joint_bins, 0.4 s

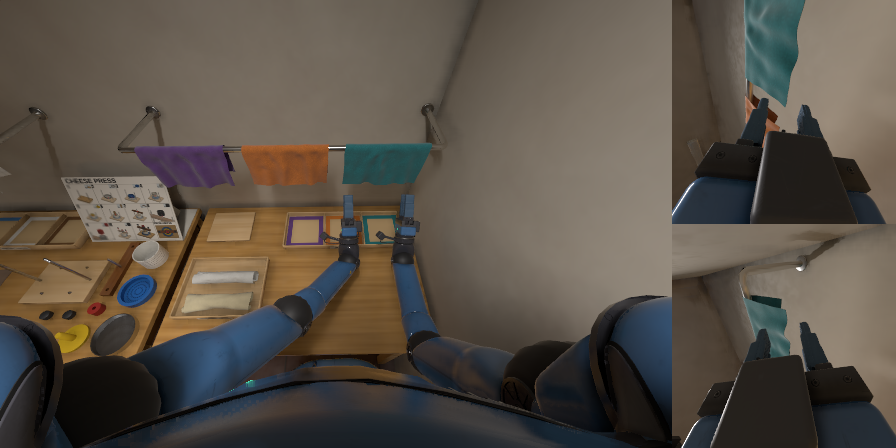R joints 5 8 67 0 59 90, 625 -262 335, 72 -6 70, 69 -6 -72, 44. L joints -35 28 37 -155 -77 58, 629 -59 336, 71 0 70, 70 0 -71, 44. Torso joints 786. Base. Camera 106 -3 903, 59 -2 -81, -3 -100 0

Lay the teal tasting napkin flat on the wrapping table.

128 132 122 128 132 129 120 128 133 118 127 123 130 118 128 128 128 128
